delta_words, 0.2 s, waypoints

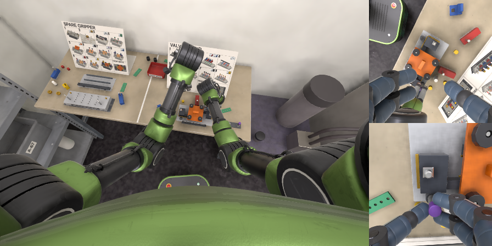R 163 865 474, -6 99 11, -99 -7 8, 3, tips 0 -9 145, 12 11 147, -12 10 146. L -3 616 462, 0 100 -1, -25 1 97, 32, tips 0 25 146, 12 -24 146, -12 -24 147. Base. Head -4 67. Camera 965, 0 92 39, 100 0 0

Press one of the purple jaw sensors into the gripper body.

R down 1 away 6 tipnear 7 tipleft 1 close 3t500509497i500490496m500494498 L away 1 tipaway 0 open 1t500500500i500501500m500500500 B500500500
